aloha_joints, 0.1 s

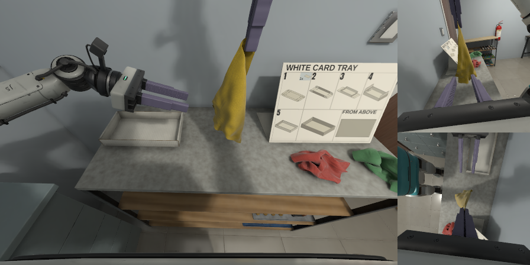R joints 138 14 -114 62 -45 104 -45, 478 -110 1264, 0 0 -100, 100 -2 0, 2. L joints 81 56 -79 103 -38 46 -62, 475 43 1121, 7 -94 -34, -100 -7 -1, 45. Torso joints 389. Base. Head 0 49. Camera 148 0 1355, 66 0 -75, 0 -100 0
[1.407, 0.983, -1.373, 1.805, -0.661, 0.800, -1.087, 0.35, 2.414, 0.245, -1.994, 1.084, -0.777, 1.812, -0.787, 0.01, 0.389, 0.000, 0.000, 0.000, 0.000, 0.848]

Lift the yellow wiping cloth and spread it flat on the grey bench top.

[1.407, 0.983, -1.373, 1.805, -0.661, 0.800, -1.087, 0.35, 2.414, 0.245, -1.994, 1.084, -0.777, 1.812, -0.787, 0.01, 0.389, 0.000, 0.000, 0.000, 0.003, 0.847]
